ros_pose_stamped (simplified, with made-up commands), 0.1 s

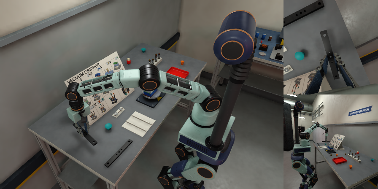R 541 411 925, 0 0 -100, 20 98 0, 23. Base. Camera -143 887 1857, 41 -63 -65, -84 -55 0
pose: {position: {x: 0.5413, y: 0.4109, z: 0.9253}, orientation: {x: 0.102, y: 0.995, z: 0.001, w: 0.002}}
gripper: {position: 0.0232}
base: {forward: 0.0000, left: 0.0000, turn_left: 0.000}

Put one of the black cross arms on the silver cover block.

pose: {position: {x: 0.5310, y: 0.3754, z: 0.9619}, orientation: {x: 0.090, y: 0.996, z: 0.000, w: 0.000}}
gripper: {position: 0.0005}
base: {forward: 0.0000, left: -0.0002, turn_left: 0.000}
